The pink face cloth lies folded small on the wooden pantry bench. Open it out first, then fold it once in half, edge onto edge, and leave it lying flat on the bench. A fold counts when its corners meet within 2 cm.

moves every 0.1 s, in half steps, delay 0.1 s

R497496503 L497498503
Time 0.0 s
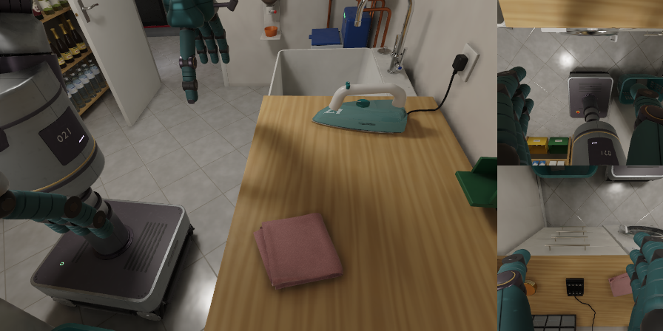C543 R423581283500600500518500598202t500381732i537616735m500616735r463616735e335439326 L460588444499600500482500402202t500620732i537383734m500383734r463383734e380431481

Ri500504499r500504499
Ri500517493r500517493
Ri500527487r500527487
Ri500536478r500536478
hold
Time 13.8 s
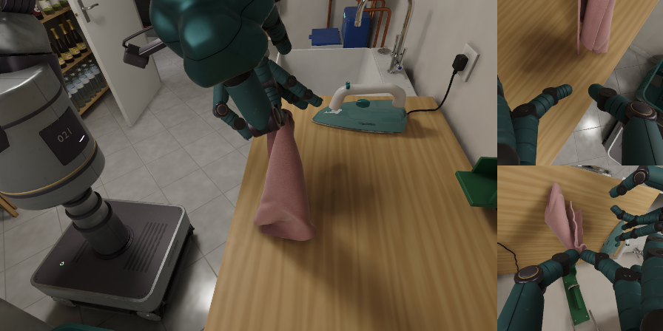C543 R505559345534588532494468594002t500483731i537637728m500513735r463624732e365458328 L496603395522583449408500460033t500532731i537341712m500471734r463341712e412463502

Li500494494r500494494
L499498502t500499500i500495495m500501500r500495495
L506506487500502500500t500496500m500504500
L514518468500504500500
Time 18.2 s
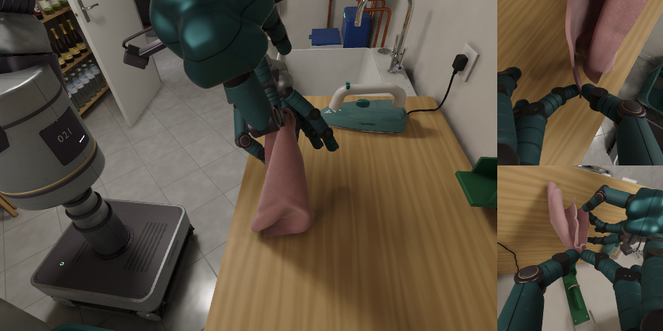C543 R505559344534588532494468594002t500483731i537637728m500513735r463624732e365458328 L507611373519583448406500466000t500516731i537375732m500489733r463374732e422479486

hold
L499492504
hold
hold
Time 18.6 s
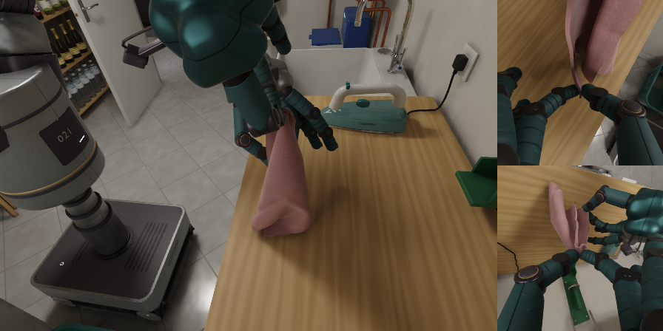C543 R504559345534588532494468594002t500483731i537637728m500513735r463624732e365458328 L507610373519583448406500466000t500516731i537376732m500489733r463376733e422479486

hold
hold
hold
hold
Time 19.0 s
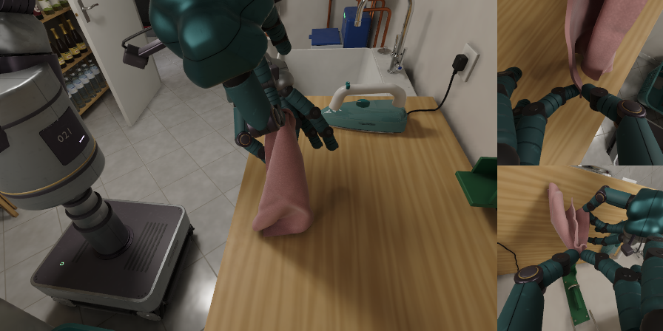C543 R504559344534588532494468594002t500483731i537637728m500513735r463624732e365458328 L507610373519583448406500466000t500516731i537376732m500489733r463376733e422479486

hold
hold
hold
hold
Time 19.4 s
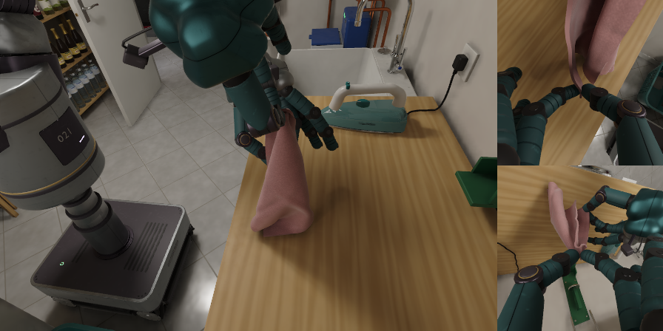C543 R504559344534588532494468594002t500483731i537637728m500513735r463624732e365458328 L507610373519583448406500466000t500516731i537376732m500489733r463376733e422479486

hold
hold
hold
hold
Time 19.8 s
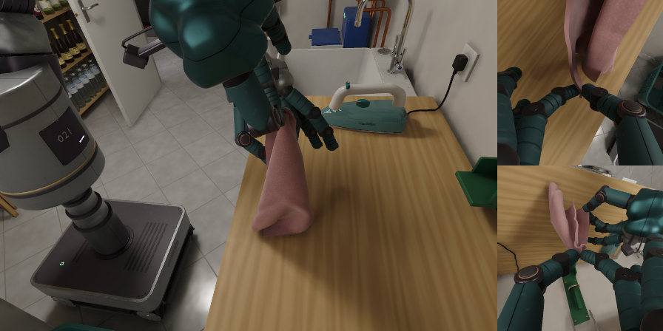C543 R504559344534588532494468594002t500483731i537637728m500513735r463624732e365458328 L507610373519583448406500466000t500516731i537376732m500489733r463376733e422479486

hold
hold
hold
hold
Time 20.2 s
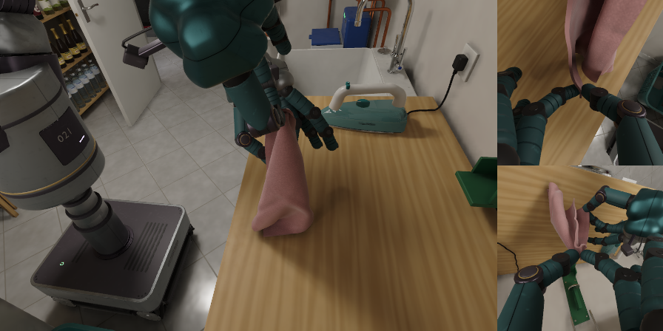C543 R504559344534588532494468594002t500483731i537637728m500513735r463624732e365458328 L507610373519583448406500466000t500516731i537376732m500489733r463376733e422479486

hold
hold
hold
hold
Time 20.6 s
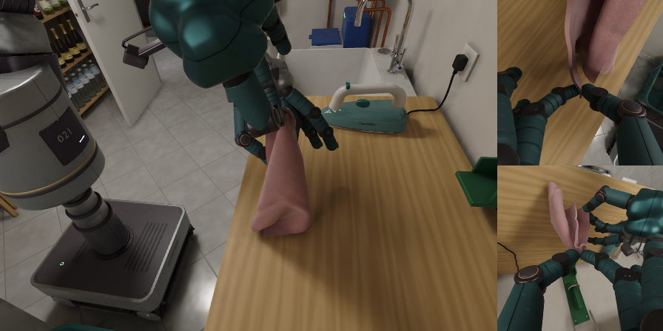C543 R504559344534588532494468594002t500483731i537637728m500513735r463624732e365458328 L507610373519583448406500466000t500516731i537376732m500489733r463376733e422479486

hold
hold
hold
hold
hold
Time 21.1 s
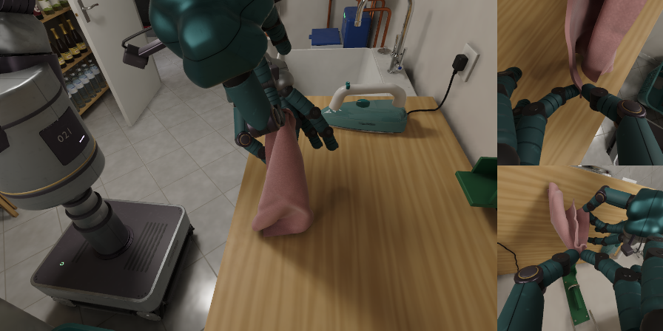C543 R504559344534588532494468594002t500483731i537637728m500513735r463624732e365458328 L507610373519583448406500466000t500516731i537376732m500489733r463376733e422479486

hold
hold
hold
hold
hold
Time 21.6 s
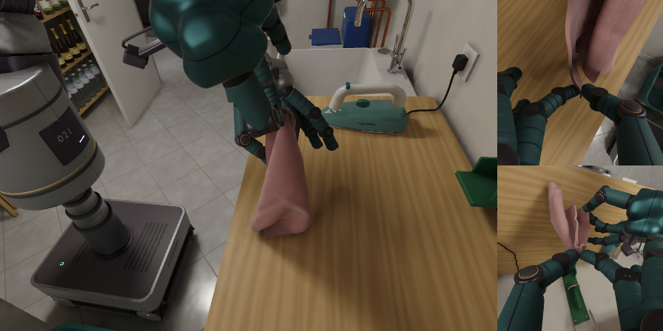C543 R504559344534588532494468594002t500483731i537637728m500513735r463624732e365458328 L507610373519583448406500466000t500516731i537376732m500489733r463376733e422479486

hold
hold
hold
hold
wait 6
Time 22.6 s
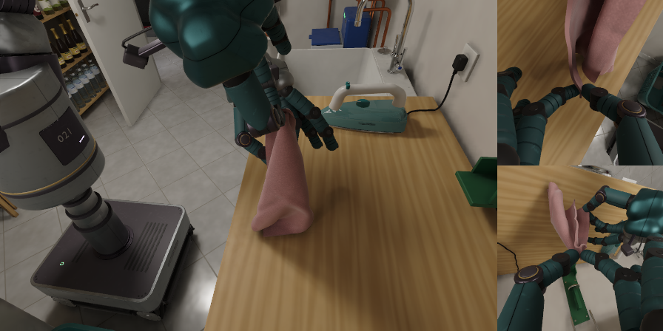C543 R504559344534588532494468594002t500483731i537637728m500513735r463624732e365458328 L507610373519583448406500466000t500516731i537376732m500489733r463376733e422479486

hold
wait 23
R511496499503506497500 L515486513496502499500
R525496495505514497500 L533474526493502496500
R541498492508520494500 L556460542488502495500
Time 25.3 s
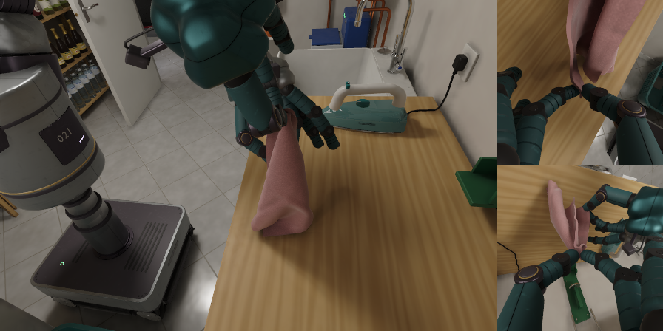C543 R507559344537587532498466594002t500483731i537637728m500513735r463624732e366459328 L510608375520582446406501467000t500516731i537376732m500489733r463376733e423480489

R549498492509524492500 L563452546487502497500
R553500487508526491500 L572446548485504496500
R554498488508526491500 L572444542488504492500
R556498487502524491500 L571442539496506486500
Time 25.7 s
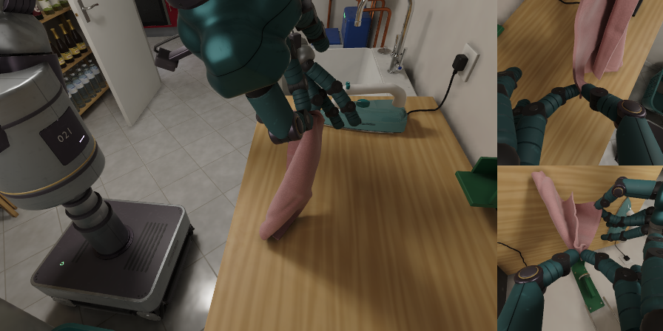C543 R518559341546583531513460591002t500483732i537637728m500513735r463624732e369462328 L524598383521577439405502469000t500516731i537376732m500489733r463376733e425486500

R556498487499524492500m500486494 L571436531507506480500
R557498488498522493500 L569430524512506476500
R557496485498522493500 L568430518515506476500
R557496488498522493500 L567434517515504476500
